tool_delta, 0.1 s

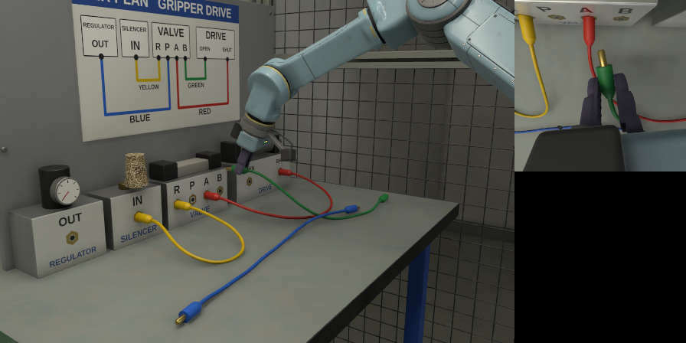R -36 206 978, -35 91 22, 39 -7 92, 15. Base. Camera 324, 0 21 98, 100 0 0

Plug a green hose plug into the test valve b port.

R511512509493499516485
